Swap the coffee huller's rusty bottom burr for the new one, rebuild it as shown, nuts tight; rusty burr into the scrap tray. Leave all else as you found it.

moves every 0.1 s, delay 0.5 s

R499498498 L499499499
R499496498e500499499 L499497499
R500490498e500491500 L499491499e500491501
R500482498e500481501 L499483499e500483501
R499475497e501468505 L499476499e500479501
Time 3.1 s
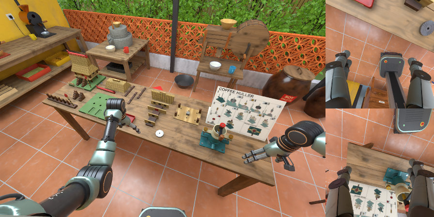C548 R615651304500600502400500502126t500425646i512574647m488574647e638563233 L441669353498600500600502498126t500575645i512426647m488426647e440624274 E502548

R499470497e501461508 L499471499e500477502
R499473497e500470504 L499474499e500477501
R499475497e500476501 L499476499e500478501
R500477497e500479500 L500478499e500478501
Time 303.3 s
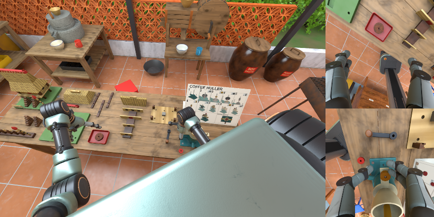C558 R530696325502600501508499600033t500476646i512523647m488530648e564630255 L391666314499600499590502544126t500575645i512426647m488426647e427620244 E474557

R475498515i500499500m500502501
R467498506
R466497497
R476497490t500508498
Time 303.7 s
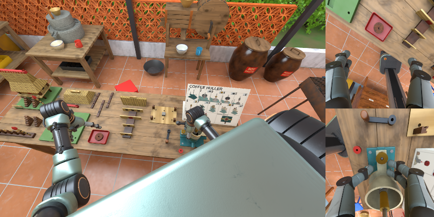C558 R540697327503600500508500600030t500476646i512524647m488522646e575627258 L390665314499600499590502544126t500575645i512426647m488426647e426620244 E474557

R488499488t500503499
R500499494
R511499497t500499500
R519499498
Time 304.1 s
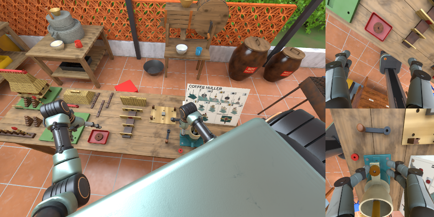C558 R530696332503600500508500600034t500471647i512523647m488523647e566629263 L390666315498600499590502544126t500575645i512426647m488426647e426620245 E474557

R519500498
R513500498
R506499499
R502499499
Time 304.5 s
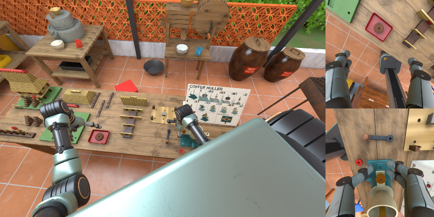C558 R527696328503600500508500600029t500477645i512523647m488523647e561630259 L391666314499600499590502544126t500575645i512426647m488426647e427620244 E474557

hold
hold
R501486496500498500500
R502473492500495500500
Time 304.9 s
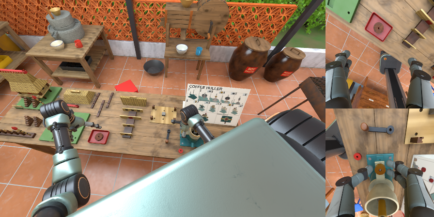C558 R533696328503600500508500600030t500476645i512523647m488523647e567629259 L390666314499600499590502544126t500575645i512426647m488426647e426620244 E474557

R506464482500486500500
R511461472500476500500t500497500i500504500m500503500
R522467464500471500500
R533479463500471499500
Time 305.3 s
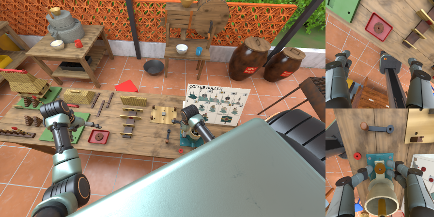C558 R534696328503600500508500600030t500476645i512523647m488523647e568629259 L391666314499600499590502544126t500575645i512426647m488426647e426620244 E474557

R544493467499470499500
R548505475499471500500
R551515480499470501500
R550522484499471501500
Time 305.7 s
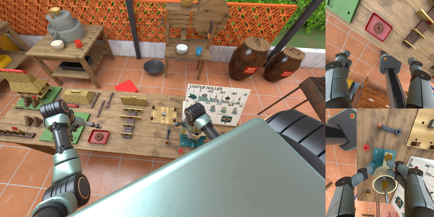C558 R537681319502600501483499599033t500474645i512524647m488524647e576626253 L391666314499600499590502544126t500575645i512426647m488426647e426620244 E474557

R548526487500472500500
R547530489500471500500
R545531492500471500500
R546531494500470500500
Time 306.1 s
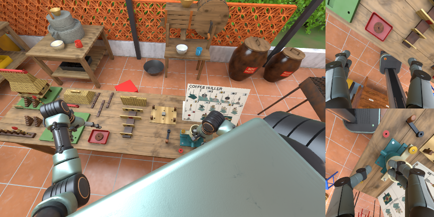C558 R556679308503600502442500581037t500473645i512527647m488526647e605608251 L390666315499600499590502544126t500575645i512426647m488426647e426620245 E474557

R546530495500470500500
R545529497501471500500
R543530499501471499500
R540530501500472499500
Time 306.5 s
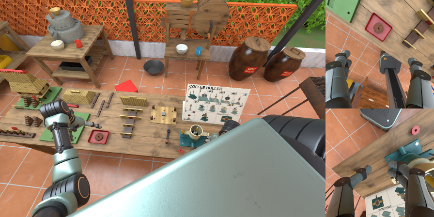C558 R577692303501600502413500549037t500473645i512527647m488526647e621588258 L390666314499600499590502544126t500575645i512426647m488426647e426620245 E474557

R537525503500475500500
R534519504500478500500
R525512505501483499500
R517507504501488499500
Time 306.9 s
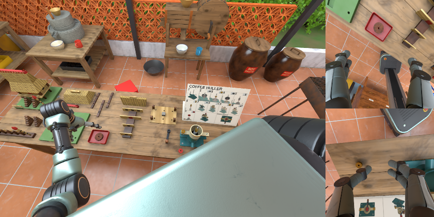C558 R597705303500600503400500507037t500473645i512527647m488526647e622586257 L390666314499600499590502544126t500575645i512426647m488426647e426620245 E474557

R510502502500493499500
R505500501500497500500
R502499500
hold
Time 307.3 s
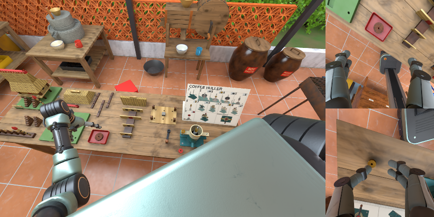C558 R612716305499600502404500473037t500473645i512527647m488526647e618593257 L390666314499600499590502544126t500575645i512426647m488426647e426620245 E474557

hold
R501504501
R501509503
R500513502
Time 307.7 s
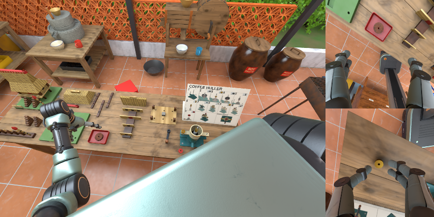C558 R616717307499600503407500464037t500473645i512527647m488526647e617595258 L390666314499600499590502544126t500575645i512426647m488426647e426620245 E474557

R500514501
R499512499
R499508499
R499505499
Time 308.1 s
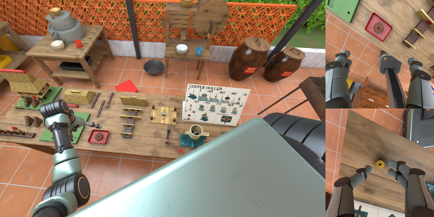C558 R616719307499600503407500464037t500473645i512527647m488526647e616596258 L390666314498600499590502544126t500575645i512426647m488426647e426620245 E474557

R500502500
R500501500
hold
hold
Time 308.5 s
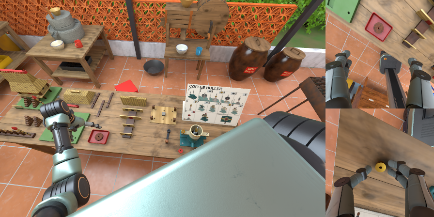C558 R616725308499600502407500464037t500473645i512527647m488526647e611603258 L390666314499600499590502544126t500575645i512426647m488426647e426620245 E474557

Rt500504500i500496500m500495500
Rt500512500i500488500m500487500
Ri500488500
Rt500511500i500488500m500494500
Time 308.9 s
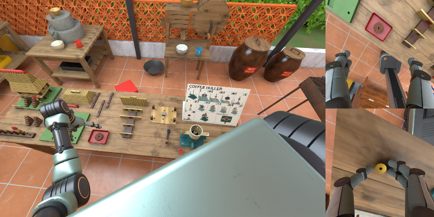C558 R616726308499600503407500464037t500473645i512527647m488526647e610605259 L390666314499600499590502544126t500575645i512426647m488426647e426620245 E474557

Rt500499500i500498500m500494500
Rt500505498i500495498m500495498
Rt500512495i500491496m500490496
Rt500515494i500490496
Rt500512495i500493497m500494497
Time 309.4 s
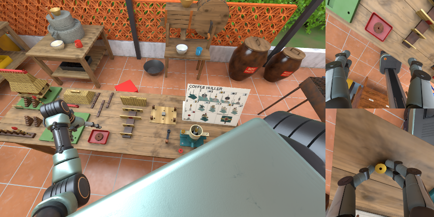C558 R616726308499600503407500464020t500481645i512519647m488517647e610605259 L390666314499600499590502544126t500575645i512426647m488426647e426620245 E474557

Rt500512495i500491497m500492497
hold
Rt500511496m500491497
hold
